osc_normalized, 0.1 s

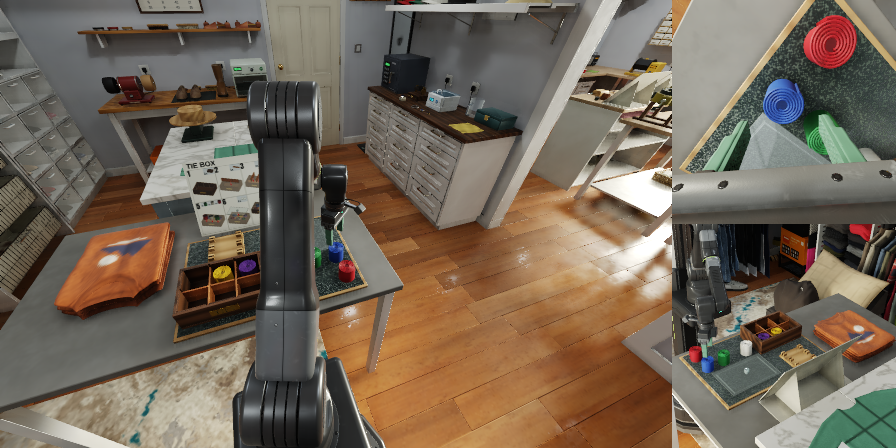R 530 -244 127, 0 1 -100, -70 71 1, 73. Base. Camera -88 -30 728, 72 -25 -65, -33 -94 0

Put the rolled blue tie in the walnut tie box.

[0.003, -0.010, -0.029, 0.000, 0.000, 0.000, -0.32, 0.000, 0.000, 0.000]
